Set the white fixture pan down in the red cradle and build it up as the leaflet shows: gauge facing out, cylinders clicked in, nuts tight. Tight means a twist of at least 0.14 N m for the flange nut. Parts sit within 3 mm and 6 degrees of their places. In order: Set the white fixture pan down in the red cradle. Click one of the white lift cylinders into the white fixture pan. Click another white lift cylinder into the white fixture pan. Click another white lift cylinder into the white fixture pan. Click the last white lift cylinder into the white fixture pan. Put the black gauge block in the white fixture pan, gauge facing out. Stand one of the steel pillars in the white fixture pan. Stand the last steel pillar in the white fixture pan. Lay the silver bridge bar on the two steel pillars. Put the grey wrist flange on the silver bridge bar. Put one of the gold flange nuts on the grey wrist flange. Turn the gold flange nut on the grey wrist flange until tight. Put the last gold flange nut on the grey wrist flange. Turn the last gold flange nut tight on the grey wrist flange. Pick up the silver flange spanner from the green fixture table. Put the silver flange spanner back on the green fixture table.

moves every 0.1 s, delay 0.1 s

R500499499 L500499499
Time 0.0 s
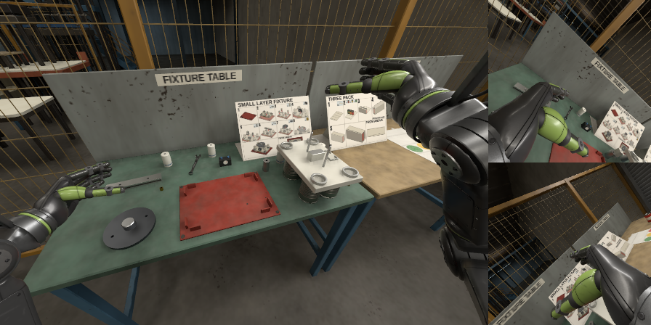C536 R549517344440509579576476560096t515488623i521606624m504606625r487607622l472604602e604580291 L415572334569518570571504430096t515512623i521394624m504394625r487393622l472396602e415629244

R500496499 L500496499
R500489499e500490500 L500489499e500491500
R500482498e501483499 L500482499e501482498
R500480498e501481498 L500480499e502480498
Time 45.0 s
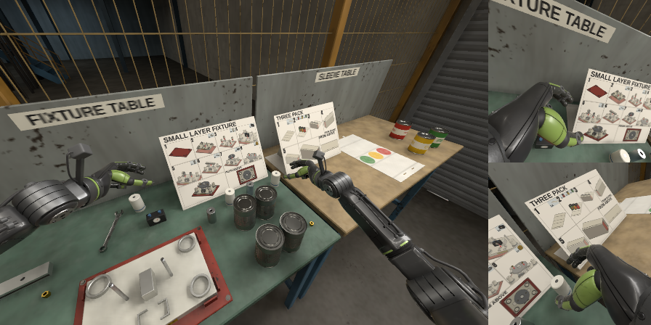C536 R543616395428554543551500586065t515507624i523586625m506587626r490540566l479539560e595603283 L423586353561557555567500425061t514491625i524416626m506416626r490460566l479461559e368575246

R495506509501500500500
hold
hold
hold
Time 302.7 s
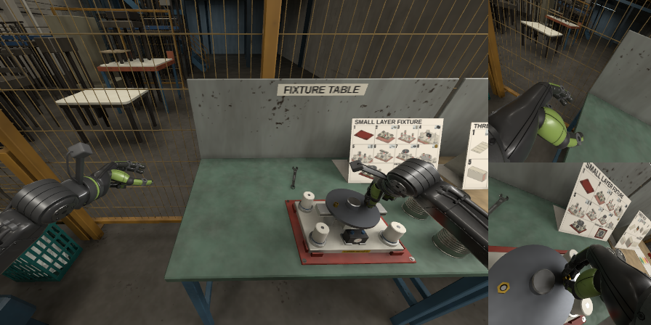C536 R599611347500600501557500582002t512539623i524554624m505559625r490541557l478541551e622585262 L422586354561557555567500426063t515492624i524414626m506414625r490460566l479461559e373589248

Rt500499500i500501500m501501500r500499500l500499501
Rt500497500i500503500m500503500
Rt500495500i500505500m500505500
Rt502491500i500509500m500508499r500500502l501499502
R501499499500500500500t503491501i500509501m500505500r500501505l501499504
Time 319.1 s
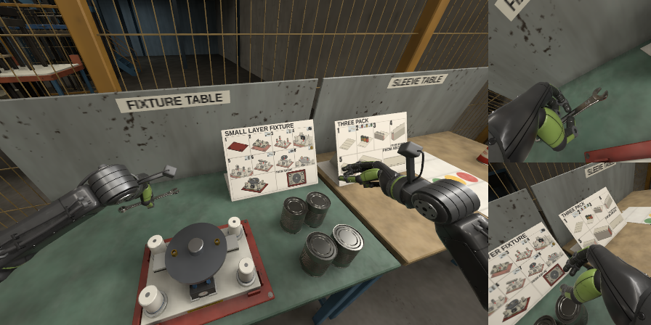C536 R574586353439557555567500574023t515528624i524566626m506565625r490541566l479539559e615602251 L426604344499599511542511410002t518466606i518443609m506455563r490457556l478458551e378581271

L501498477501518499500
L501500477502518499500
L502501477502519499500
L502500476502519499500
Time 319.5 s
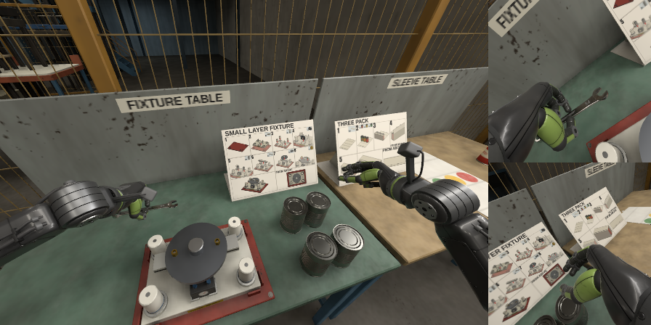C536 R574586353439557555567500574023t515528624i524566626m506565625r490541566l479539559e615602252 L427604334503599514515513402002t518466606i518443609m506455563r490457556l478458551e369573257

L502500476502518499500
L502501476502518498500
L502503475501518498500
L502505474501518499500
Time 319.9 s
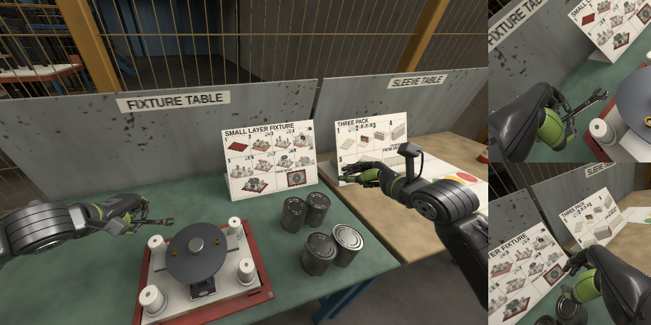C536 R574586353439557555567500574023t515528624i524566626m506565625r490541566l479539559e615602252 L428605324508598515487516402002t518466606i518443609m506455563r490457556l478458551e364558241

L502507476502515499500
L501508480501510499500
L501505488500506499500
hold
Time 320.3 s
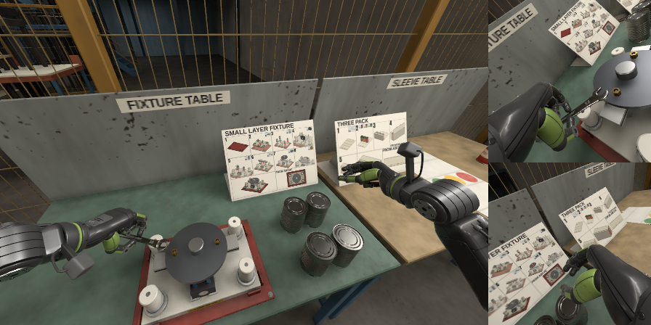C536 R574586354439557555567500574023t515528624i524566626m506565625r490541566l479539559e615602252 L429608314512598515466518408002t518466606i518443609m506455563r490457556l478458551e365543231

hold
hold
L500499499
L502501500500501501500
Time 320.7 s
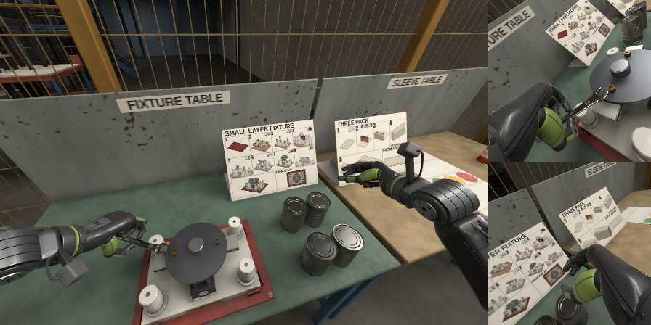C536 R574586353439557555567500574023t515528624i524566626m506565625r490541566l479539559e615602252 L429608314513598515464518409002t518466606i518443609m506455563r490457556l478458551e365542230

L504505503501503503500
L505507504502504504500
L505508503502503503500
L504507501
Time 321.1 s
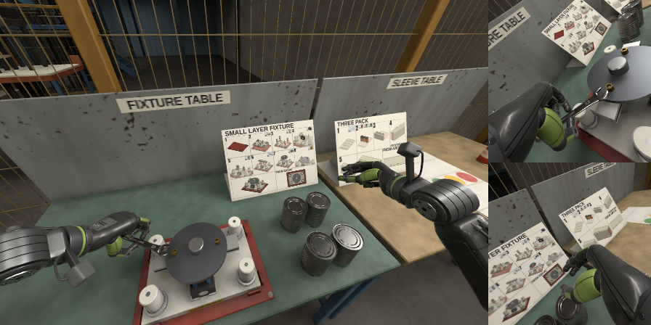C536 R574586353439557555567500574023t515528624i524566626m506565625r490541566l479539559e615602252 L430610315510598516460518410002t518466606i518443609m506455563r490457556l478458551e365546233

L502506499
L502504499
hold
Lt499493498i502510493
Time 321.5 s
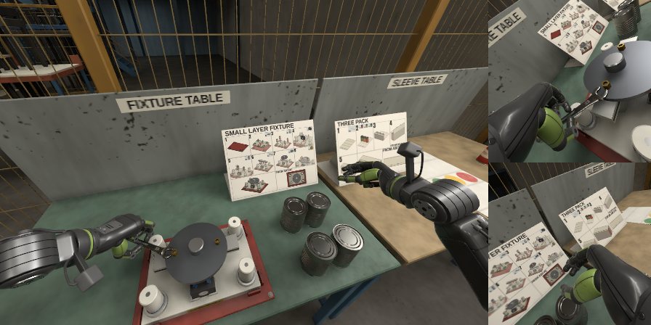C536 R574586353439557555567500574023t515528624i524566626m506565625r490541566l479539559e615602252 L432614315509598516459519411002t518466606i518443609m506455563r490457556l478458551e364549235

hold
hold
hold
Lt500492496i501507496
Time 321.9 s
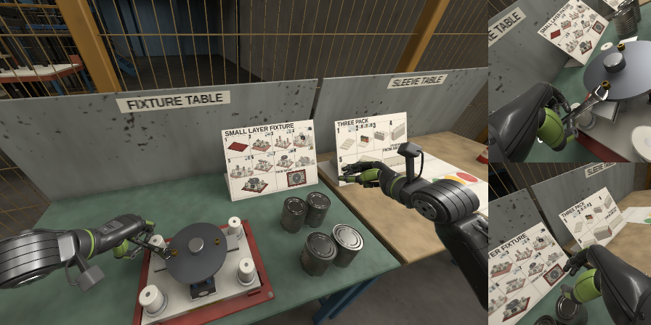C536 R574586353439557555567500574023t515528624i524566626m506565625r490541566l479539559e615602252 L432614315509598516459519411003t517468608i519444607m506455563r490457556l478458551e364549235

Lt500494497i500503499m500500501r500500501l500500501
Lm500501503r500501502l500501502
hold
Lt501494496m500501503r500501502l501501502
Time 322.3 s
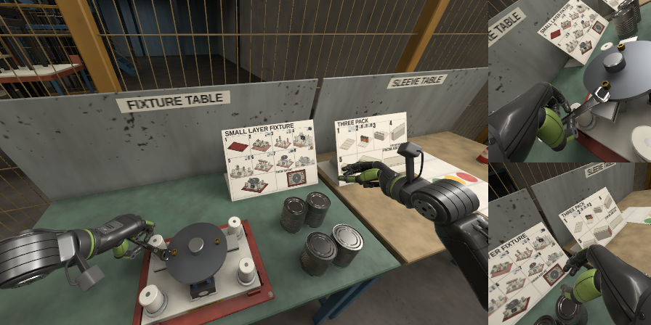C536 R574586353439557555567500574023t515528624i524566626m506565625r490541566l479539559e615602252 L432614315509598516459519411003t517468609i519445607m506455564r490457557l478459552e364549235

hold
L500499500499500501500
L500498501496500502500
L500498501492499502500
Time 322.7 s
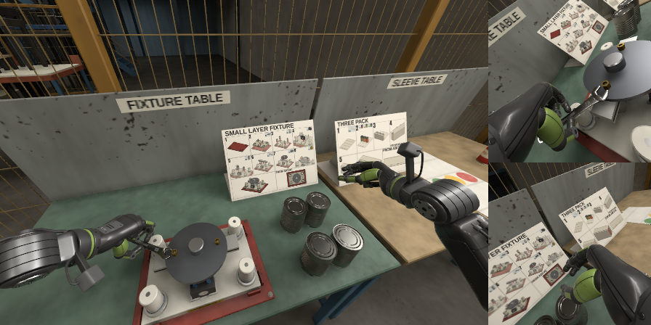C536 R574586353439557555567500574023t515528624i524566626m506565625r490541566l479539559e615602252 L432614315509598516459518411002t517467608i519444608m506456566r490458559l479460554e364550235

L500498501489498503500t500493496i501505497
L500498501487498504500
L501499501487498505500t500492496i501507497m500499499r500500499l500500499
L502500500488498505500t501491495i502507496r500499498l500499499
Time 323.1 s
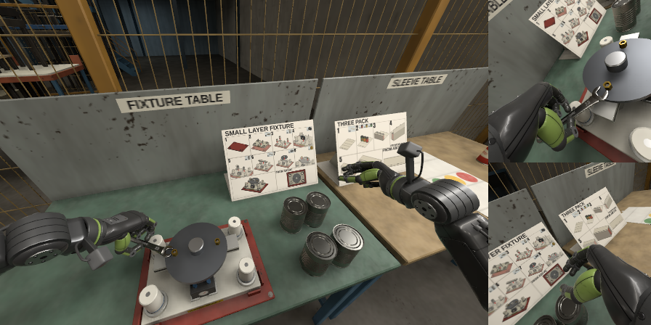C536 R574586353439557555567500574023t515528624i524566626m506565625r490541566l479539559e615602252 L431613315504600500460502408002t517467608i519444608m506456566r490458559l479460554e364558240

L502500500489499504500
L501500500491499504500t501490495i502508495m500500498r500499498l500499499
L501500500495499503500
hold
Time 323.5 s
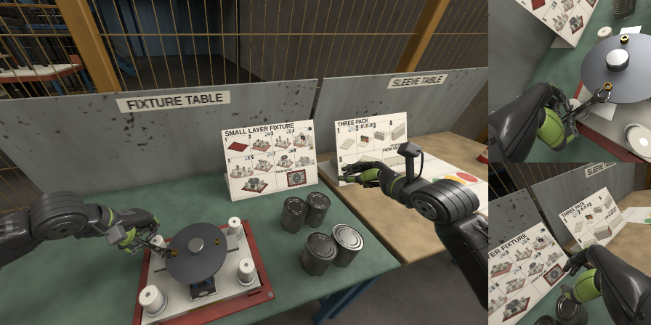C536 R574586353439557555567500574023t515528624i524566626m506565625r490541566l479539559e615602252 L432614315498599484463484408002t517467607i520444608m506455565r490457557l478459552e367568249

L500499498
hold
hold
L499499499503499499500
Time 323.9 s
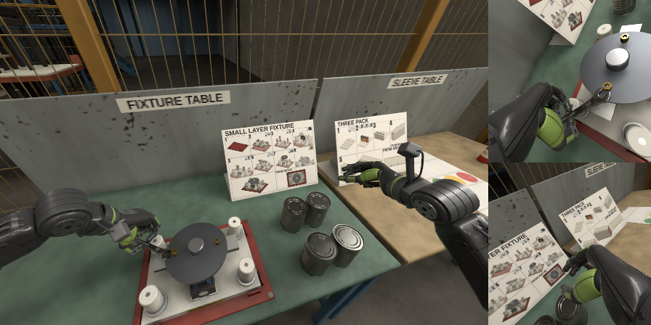C536 R574586353439557555567500574023t515528624i524566626m506565625r490541566l479539559e615602252 L432614315497598482463483409002t517467607i520444608m506456564r490457557l478458552e367569251

L499499497505497499500m500499499r499500499l500500499
L499498495507496499500
L499498495508496498500
L498498496507497498500
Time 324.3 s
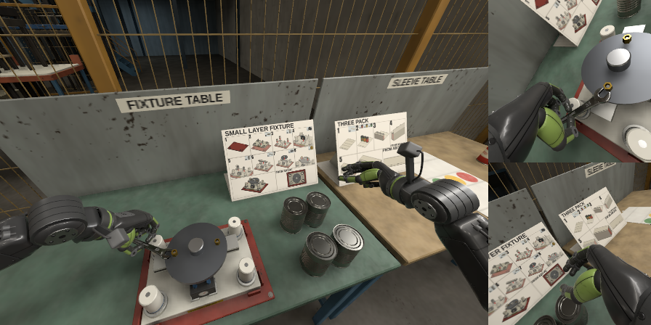C536 R574586353439557555567500574023t515528624i524566626m506565625r490541566l479539559e615602252 L431614314499599489467489406003t517467607i520444608m506455563r490457556l478458551e366566247

L499498496506497499500
L502498498504498499500
L504499499
L505499499
